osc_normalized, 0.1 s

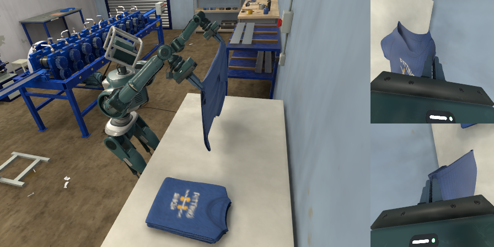R 594 -310 1336, 70 0 -71, -71 1 -70, 4. L 593 314 1336, 70 0 -72, 72 0 70, 4. Base. Camera 823 -1233 1817, -26 77 -58, 96 27 -7

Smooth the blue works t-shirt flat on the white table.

[0.000, 0.000, 0.000, 0.000, 0.000, 0.000, 0.99, 0.000, 0.000, 0.000, 0.000, 0.000, 0.000, 1.00, 0.000, 0.000, 0.000]
